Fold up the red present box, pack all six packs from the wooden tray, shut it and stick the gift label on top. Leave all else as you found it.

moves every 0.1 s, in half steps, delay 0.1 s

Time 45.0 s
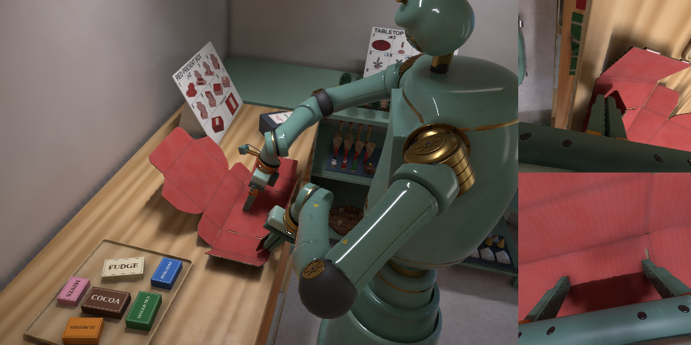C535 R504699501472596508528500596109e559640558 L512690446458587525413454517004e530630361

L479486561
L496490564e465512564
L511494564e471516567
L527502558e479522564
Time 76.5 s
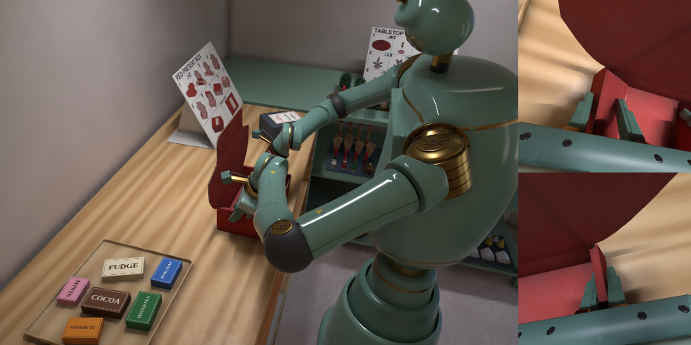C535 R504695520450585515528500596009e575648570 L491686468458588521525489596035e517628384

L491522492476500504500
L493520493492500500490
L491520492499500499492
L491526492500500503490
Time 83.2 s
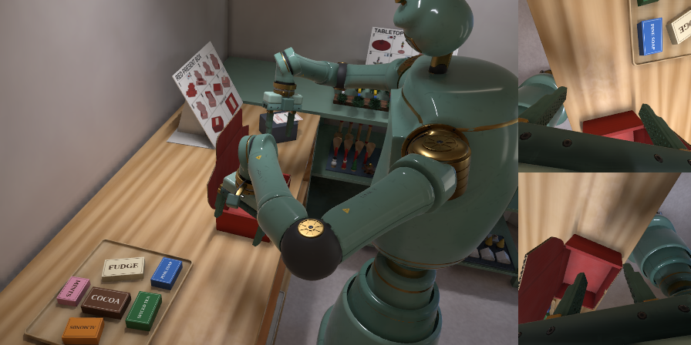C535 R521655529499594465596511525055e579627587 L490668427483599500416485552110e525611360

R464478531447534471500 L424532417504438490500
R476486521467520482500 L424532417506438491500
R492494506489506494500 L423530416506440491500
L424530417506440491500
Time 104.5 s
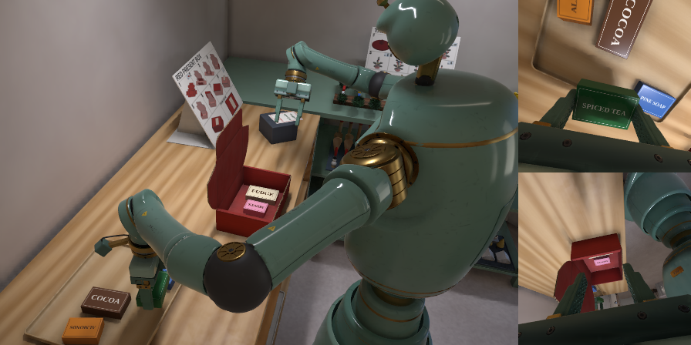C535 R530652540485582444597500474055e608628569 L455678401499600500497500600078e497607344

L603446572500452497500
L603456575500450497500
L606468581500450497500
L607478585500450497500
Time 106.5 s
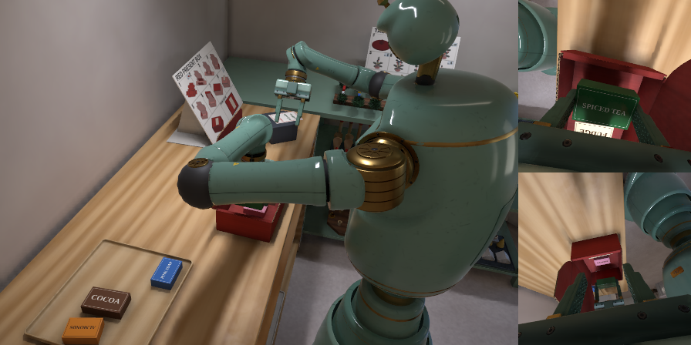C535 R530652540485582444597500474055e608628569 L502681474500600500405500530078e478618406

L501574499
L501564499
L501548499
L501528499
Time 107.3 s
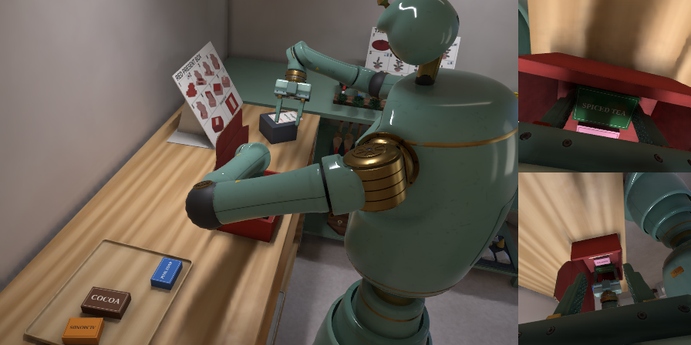C535 R530652540485582444597500474055e608628569 L502697474500600500404500529089e481628406

hold
hold
L501492499
L501452499
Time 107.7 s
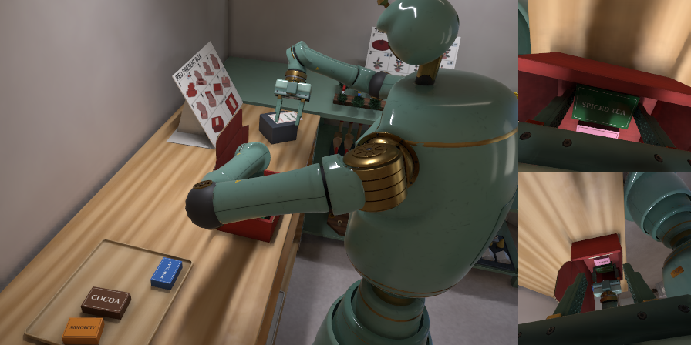C535 R530652540485582444597500474055e608628569 L503695473500600500405500530088e481627406

L500410494e484450493
L498396476500498500500e481440476
L495408451500498500522
L492448411499496499500
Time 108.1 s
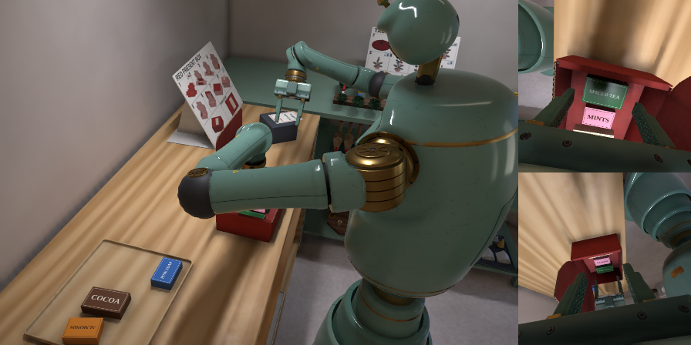C535 R530652540485582444597500474055e608628569 L502677469499600501404499529105e477616401

L489486377499496499500
L487506359499496499500
L482508362499494499500
L458508375499494499500
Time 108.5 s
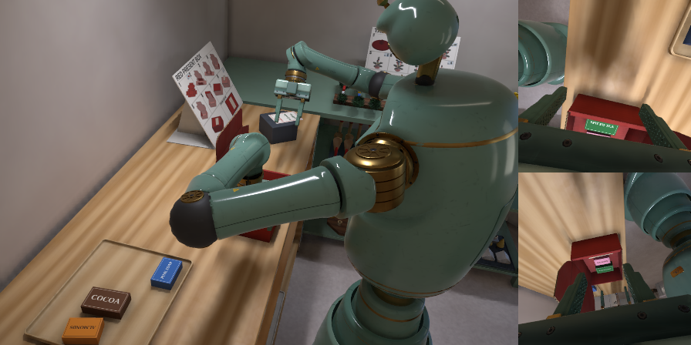C535 R530652540485582444597500474055e608628569 L499676441500600501403500526110e481613372

L430510389497494500500
L400512416499494501500
L379510440499494501500
L371510452499494501500
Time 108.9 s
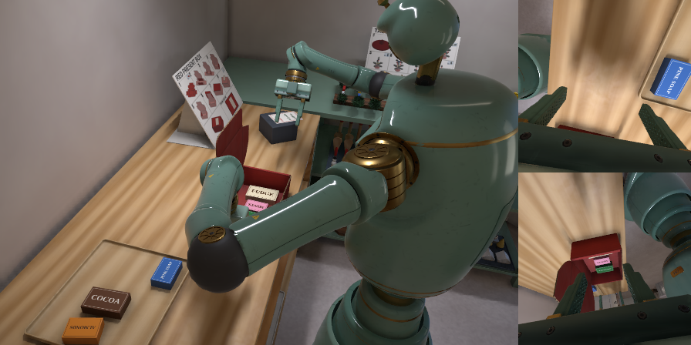C535 R530652540485582444597500474055e608628569 L480679423500600500402500522110e491610353

L367508456500494500500
L367508453
L368508449500496503500
L374510446500494503500
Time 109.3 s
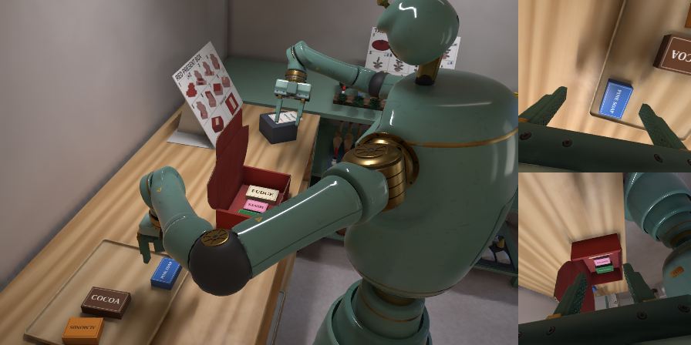C535 R530652540485582444597500474055e608628569 L451681412501600500402501519110e490610353

L375510445500494503500
L375510442499494504500
L381508445499494504500
L428504465
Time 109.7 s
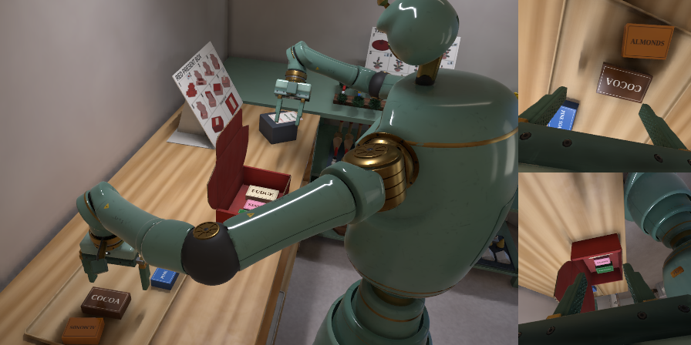C535 R530652540485582444597500474055e608628569 L423683399501600501401501514110e485614362

L474500489
hold
L500498500
L500504500
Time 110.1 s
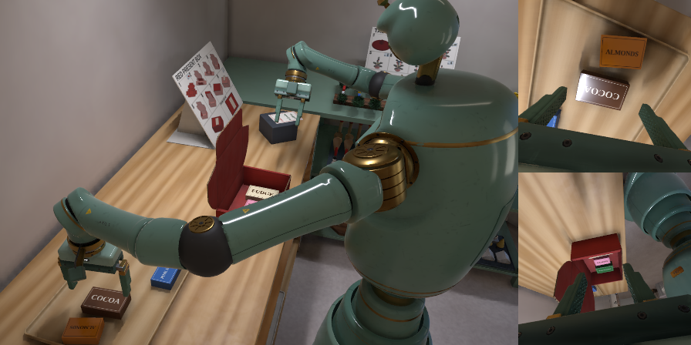C535 R530652540485582444597500474055e608628569 L422683398500600500401500514110e484614364

L506524500500504500500e499502501
L511542500500506500500
L508548500
L506546500500502500500
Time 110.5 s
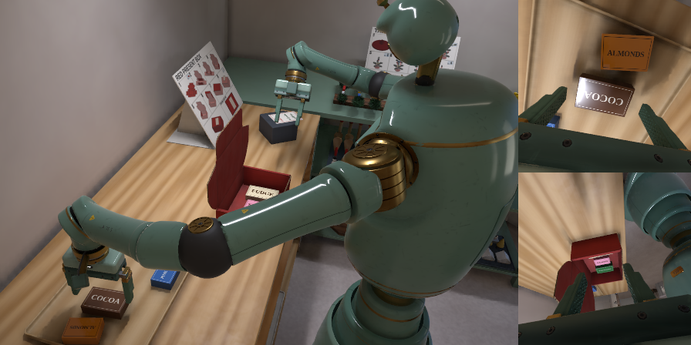C535 R530652540485582444597500474055e608628569 L423690398500600500401500517110e484616365

L503538500
L501528499
L500514500
L500504500500500500470
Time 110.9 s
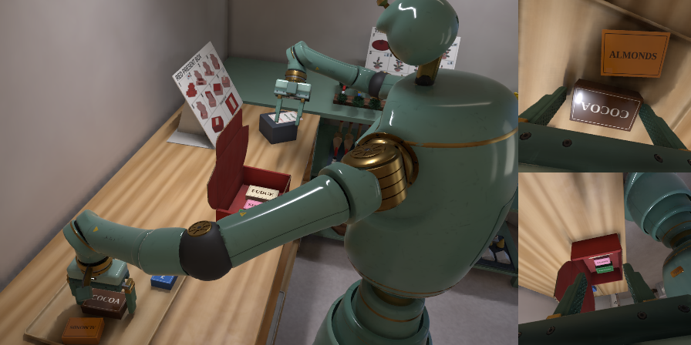C535 R530652540485582444597500474055e608628569 L423697398500600500401500517110e484619367

hold
hold
hold
L501494499
L501472499
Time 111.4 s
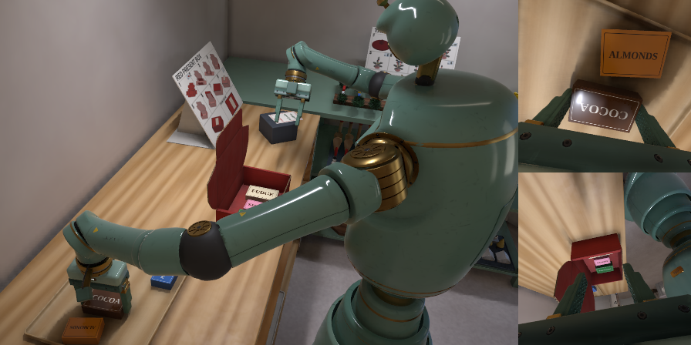C535 R530652540485582444597500474055e608628569 L423697398500600500401500517089e484619367

L507446501
L535430504
L569428506500502500500
L602442507
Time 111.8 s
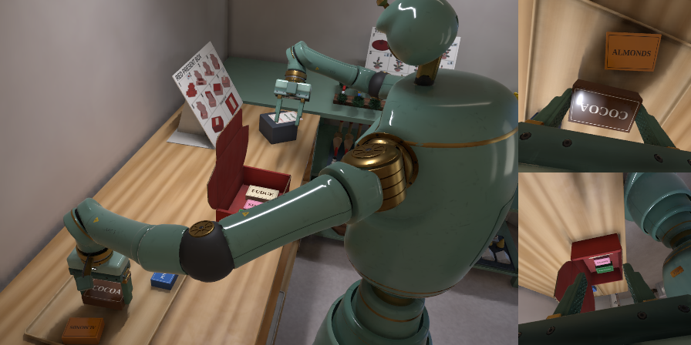C535 R530652540485582444597500474055e608628569 L428685399499600500401499517089e488612357

L622456510500502497500
L629464511501504496500
L630466513
L630466513500502497500
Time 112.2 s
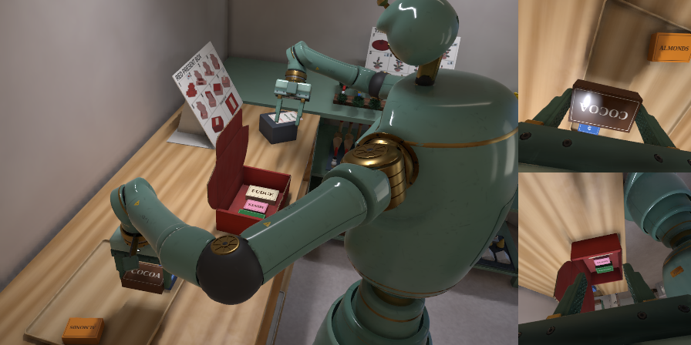C535 R530652540485582444597500474055e608628569 L453676402498600500402498519089e498606343

L629466517499504496500
L622470538
L610476562500504497500
L591482587e451514553
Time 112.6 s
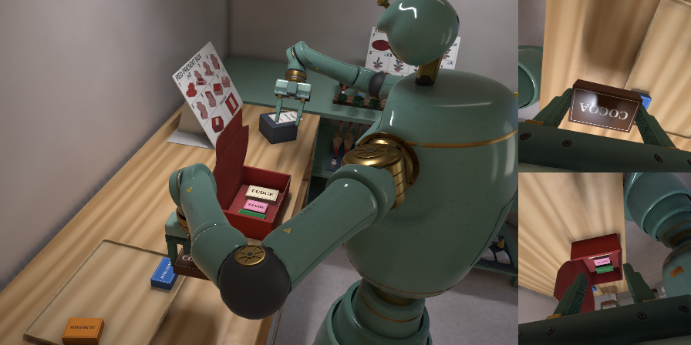C535 R530652540485582444597500474055e608628569 L479669408499600500402499521089e500605341

L579488605500504497500e429518584
L572490612
L570490614500504500500
L568490614500504500500
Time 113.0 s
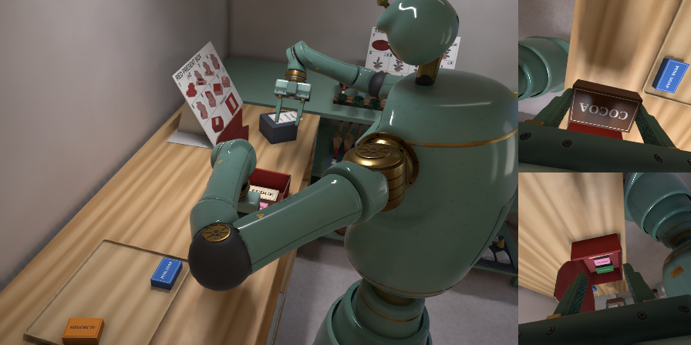C535 R530652540485582444597500474055e608628569 L495667430500600500403500523089e484609363

L562492617
L551500620501504499500
L542508625
L528514628
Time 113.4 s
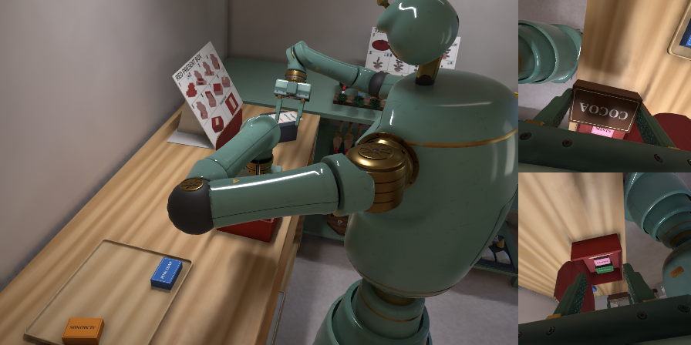C535 R530652540485582444597500474055e608628569 L507667456500600499403500526089e477610395

L517520629503502500500
L511524629503504500500
L510524630503504500500e535530616
L511522631
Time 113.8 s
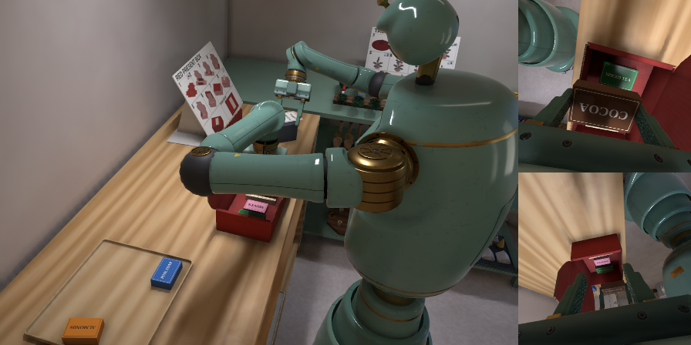C535 R530652540485582444597500474055e608628569 L510671483500600499404501528089e481614422

L510522622503502500500
L506514576504502501500
L502504527
hold
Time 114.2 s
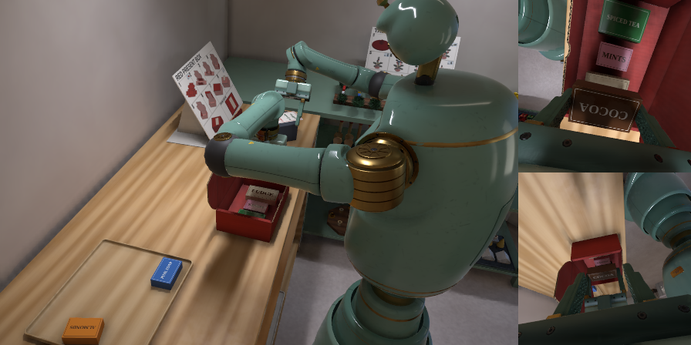C535 R530653540485582444597500474055e608628569 L512675504500600499404500529089e488617436

hold
L500526500
L499550501
L500560500
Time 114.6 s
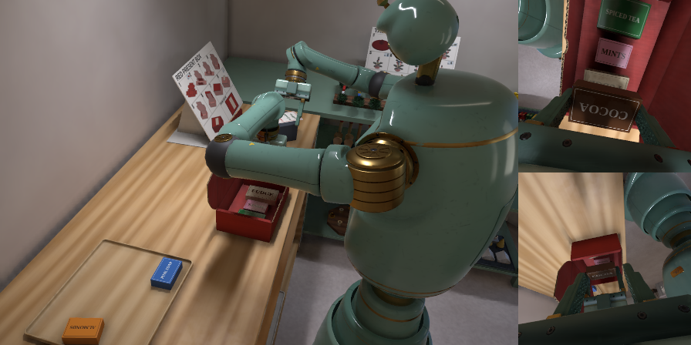C535 R530652540485582444597500474055e608628569 L512680504500600500404500529089e489621436

L500558500
L501546499
L501534499
L501520499
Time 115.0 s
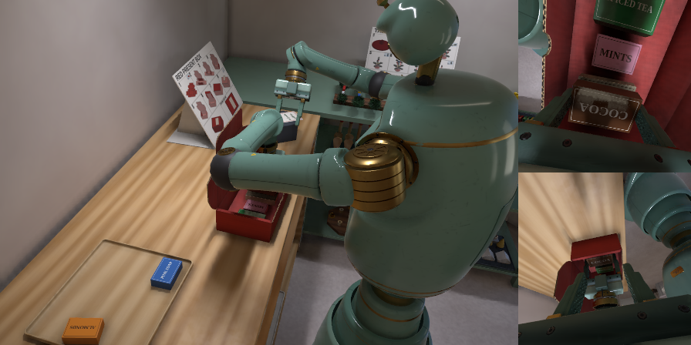C535 R530652540485582444597500474055e608628569 L512690504500600500404500529089e491628435

L500510500
hold
L500500500500500500514
L501498499500500500510
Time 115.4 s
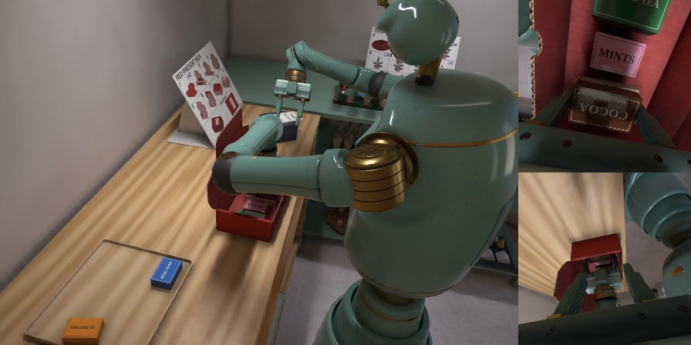C535 R530652540485582444597500474055e608628569 L512692504500600500404500529103e491629435

hold
hold
L499492499
L499452499
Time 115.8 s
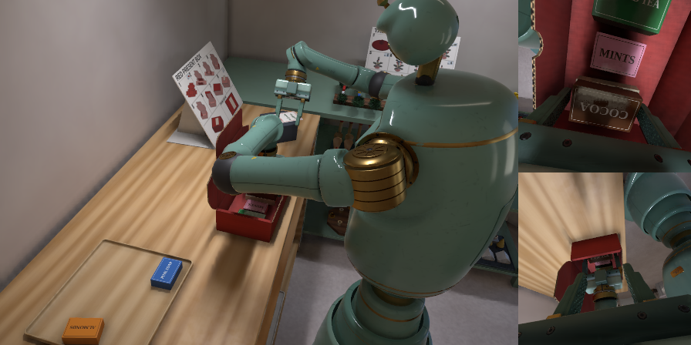C535 R530652540485582444597500474055e608628569 L512692504500600500404500529099e491628435

L500412492500498500471
L497408460500488500500
L494424424499476499500
L490448390499466499500
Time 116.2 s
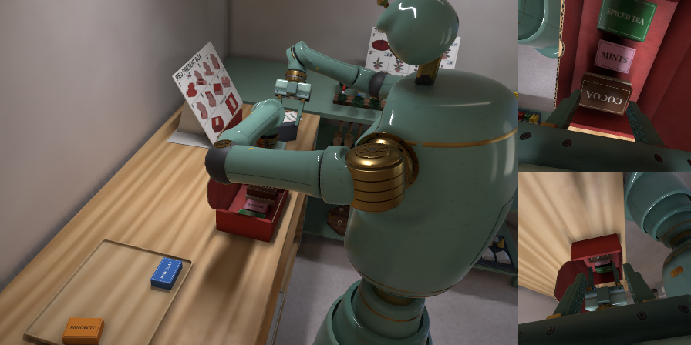C535 R530652540485582444597500474055e608628569 L511676499500600501403499523070e484616428

L489466371497460500500e458466392
L489474366497456500500e466472380
L487474364499456499500
L482476367497456497500
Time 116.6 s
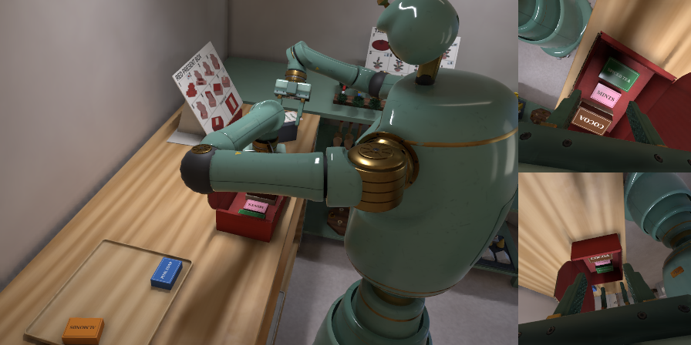C535 R530652540485582444597500474055e608628569 L509668472499600502400499494070e477609403

L470478370496454499500
L446486380496454499500
L421494395499454499500
L403502408499454499500
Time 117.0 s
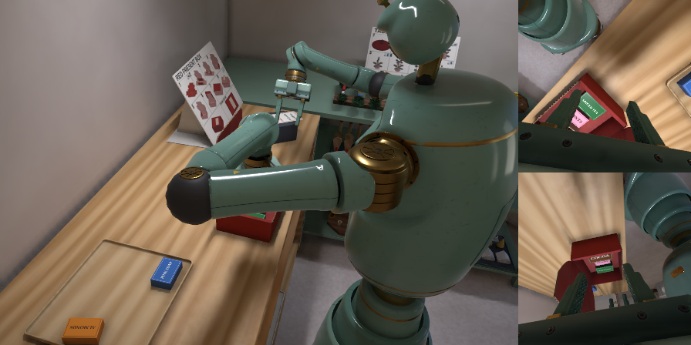C535 R530652540485582444597500474055e608628569 L500665446500600501408500462070e480605373

L392504416497456500500
L387506421497456500500
L387506423499456501500
L386506422499456501500
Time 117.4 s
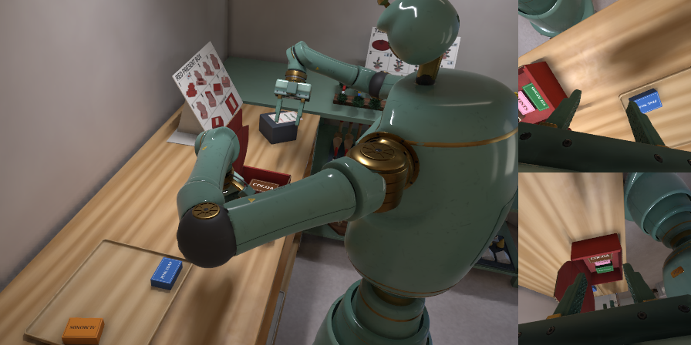C535 R530652540485582444597500474055e608628569 L475666426501600501428501431070e488604355

L386506422499456501500
L387512421499456501500
L390520418499456501500
L393528415499456501500
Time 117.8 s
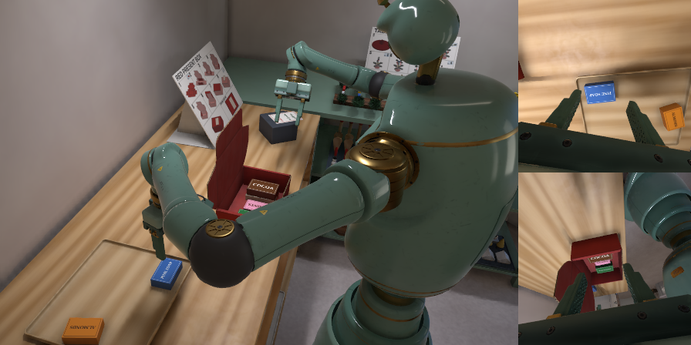C535 R530652540485582444597500474055e608628569 L454668412501600500450501413070e492605350

L397534416500456503500
L399538415500456503500
L399538415497456503500
L399538415497456503500
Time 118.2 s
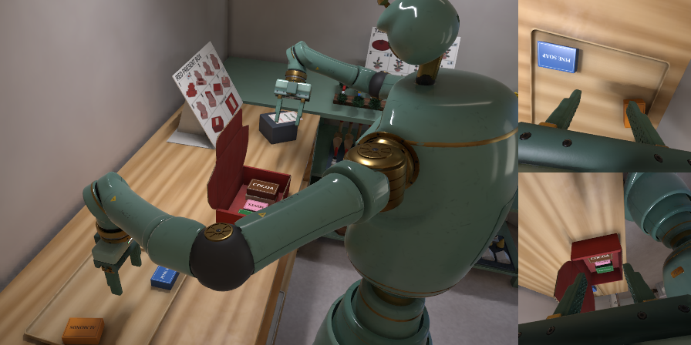C535 R530652540485582444597500474055e608628569 L430676391501600501484501401070e489607354

L407536420499460504500
L440522447499474504500
L477508478
hold
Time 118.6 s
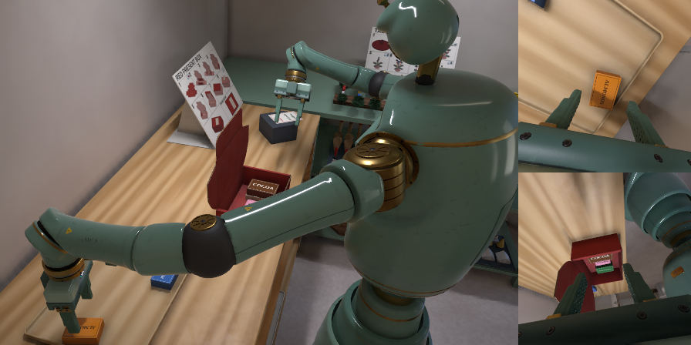C535 R529652540485582444597500474055e608628569 L417681381501600501504501400070e485611362

hold
L500522500
L500546503500502500500
L500552503
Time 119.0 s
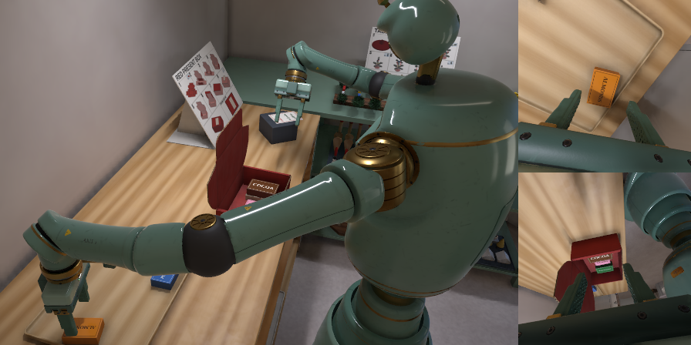C535 R530652540485582444597500474055e608628569 L417684380500600500503500400070e485613363

L501546501
L501536499e496510513
L500528500
hold
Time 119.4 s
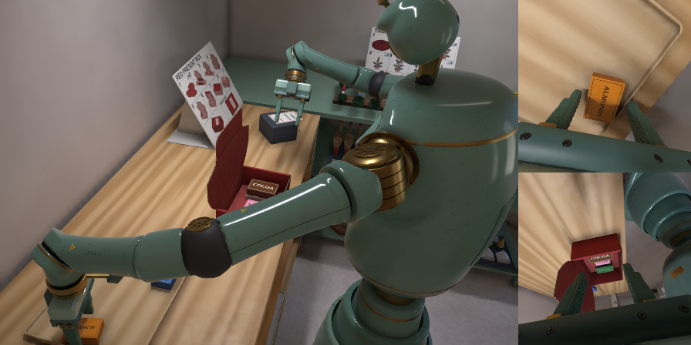C535 R530652540485582444597500474055e608628569 L417695381500600500503500400070e484616367

L500504500500500500470
hold
hold
hold
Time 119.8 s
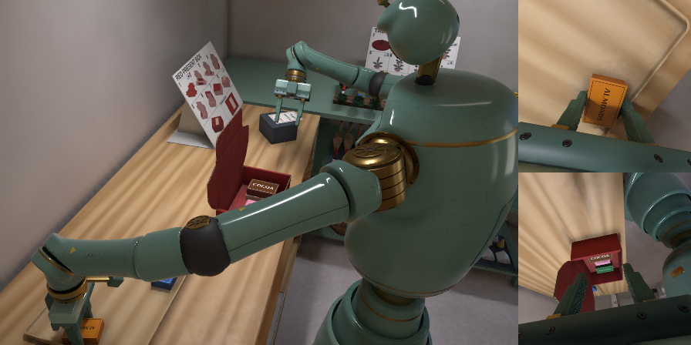C535 R530652540485582444597500474055e608628569 L417695381500600500503500400047e484617367

L503494500
L503470500
L504442504500502500490
L524424527
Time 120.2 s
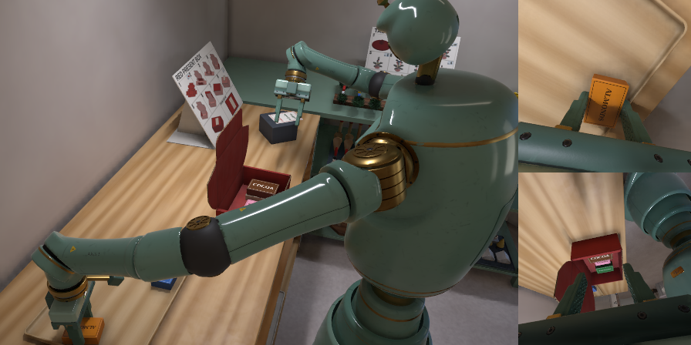C535 R530652540485582444597500474055e608628569 L417691381500600500502500400047e485613364

L547422555500504500500
L569434578501506499500
L580446593500508497500
L584452597500508497500
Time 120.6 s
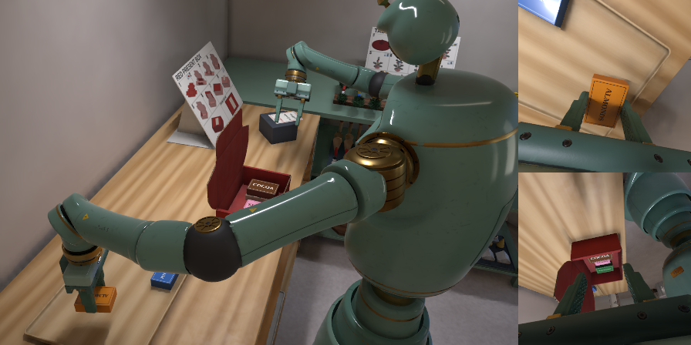C535 R530652540485582444597500474055e608628569 L430675397499600500498500400047e488607355

L590456594500508497500
L601464585501508496500
L613472577500508497500
L621482562501508499500e503486494
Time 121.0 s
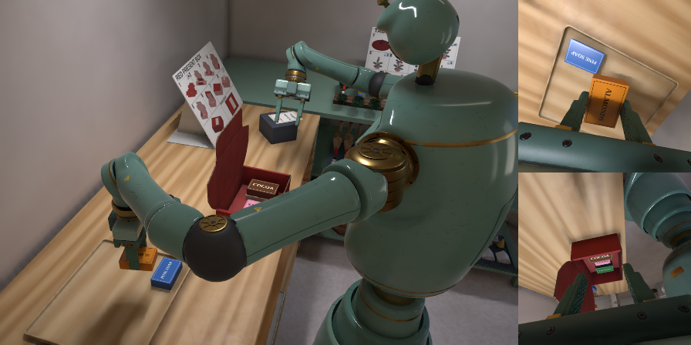C535 R530652540485582444597500474055e608628569 L447668413499600500493500400047e489605354

L628488555501508499500
L631490552500508497500
L632492551499510496500
L631494552500508497500
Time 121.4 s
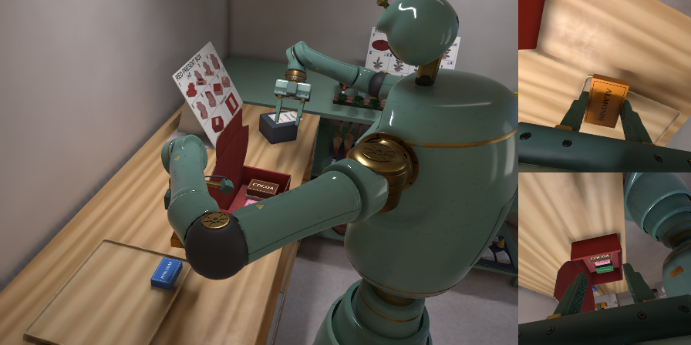C535 R530652540485582444597500474055e608628569 L474665425498600500487500401047e488603356

L626494557500508497500
L611498572500508497500
L590506594500510497500
L558516618500510497500
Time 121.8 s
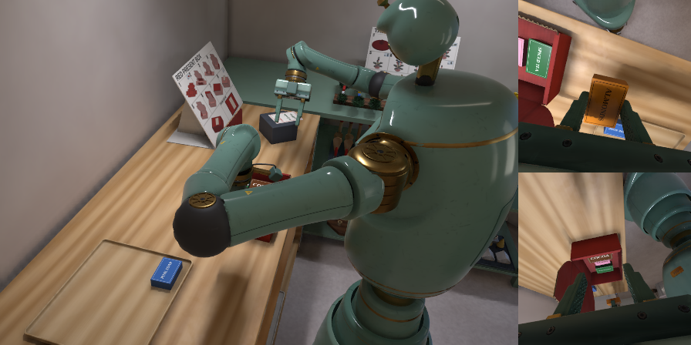C535 R530652540485582444597500474055e608628569 L498664439499600500481500402047e480603374

L530522630501508499500
L518524636501508499500
L514526634503508500500
L514526637503508500500
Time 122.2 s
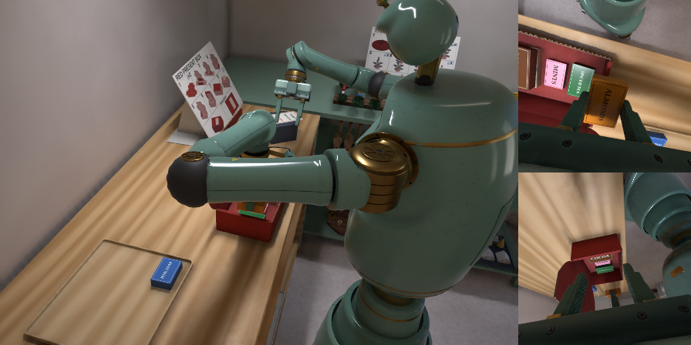C535 R530652540485582444597500474055e608628569 L504670470500600499474499403047e476605405

L511524629503508500500
L509514582
L505504530
hold
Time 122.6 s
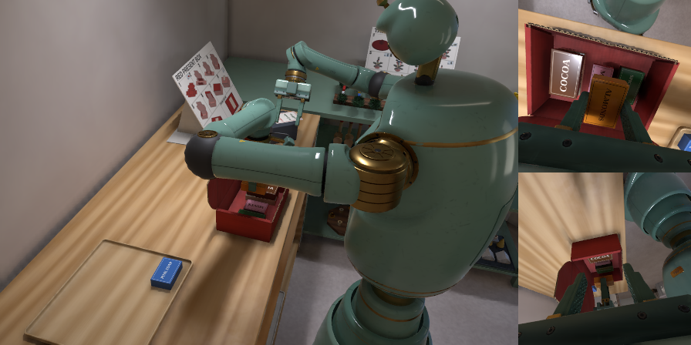C535 R530653540485582444597500474055e608628569 L506673488500600499471499404047e480608421

hold
L501536501
L501570501
L500576500e510558498
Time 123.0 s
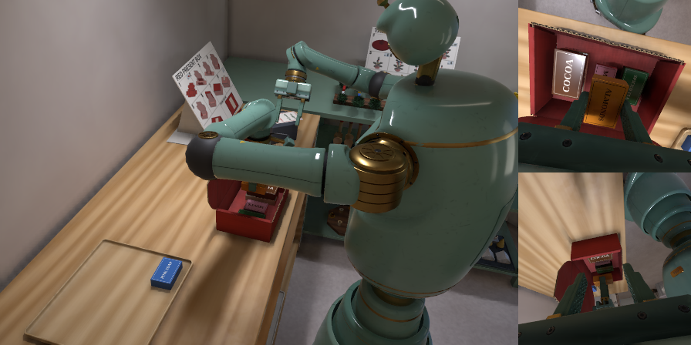C535 R530652540485582444597500474055e608628569 L506678488500600500471500404047e481613422

L499560499
L501536499
L501516499
hold
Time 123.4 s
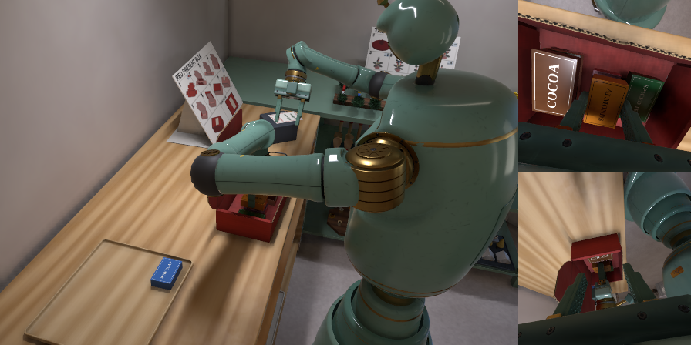C535 R530652540485582444597500474055e608628569 L505689488500600500471500404047e482620421

L501500499500500500514
L501500499500500500510
hold
hold
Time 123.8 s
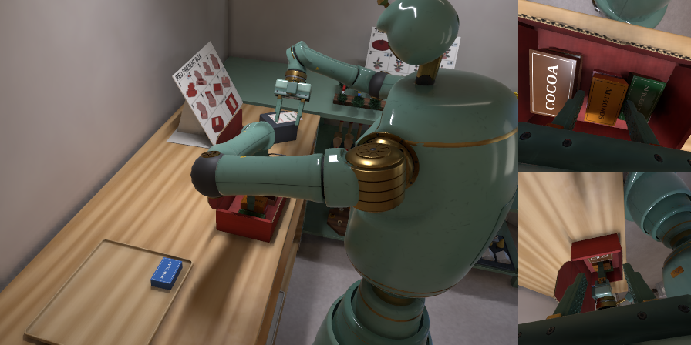C535 R530652540485582444597500474055e608628569 L505690488500600500471500404057e482620421

L500492500
L500452500
L501412496500504500534
L505400472500524500500
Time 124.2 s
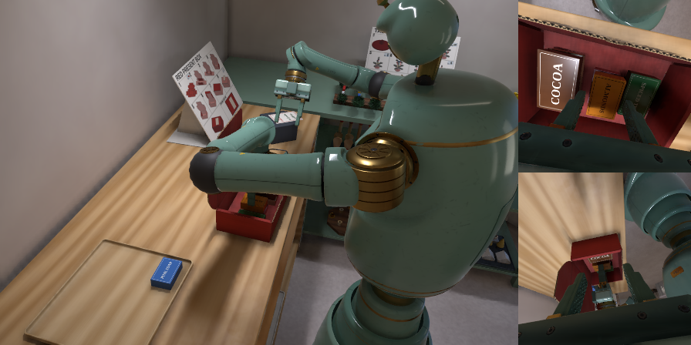C535 R530652540485582444597500474055e608628569 L505680488500600500470500405071e481614421

L511410446500544500500
L515426428500560500500
L516440418499568499500
L516446415499570499500e489482431
